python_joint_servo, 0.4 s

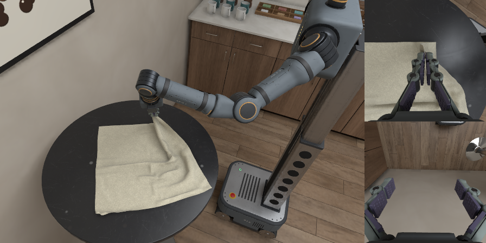R joints 3 143 113 142 -75 14, 402 -336 1417, 0 0 -100, 0 100 0, 106. L joints 42 41 63 54 -108 109, 563 445 1186, 11 -35 -93, -87 -49 8, 2. Torso joints 942. Camera 223 1087 1908, 22 -65 -73, -93 -38 5
right.servo_j([0.061, 2.503, 1.964, 2.478, -1.316, 0.238])
right.gripper.move(0.106)
left.servo_j([0.728, 0.711, 1.100, 0.940, -1.890, 1.907])
left.gripper.move(0.002)
torso.move(0.942)

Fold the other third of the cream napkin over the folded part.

right.servo_j([0.066, 2.499, 1.967, 2.475, -1.319, 0.241])
left.servo_j([0.923, 0.557, 0.775, 0.546, -1.754, 1.739])
left.gripper.move(0.000)
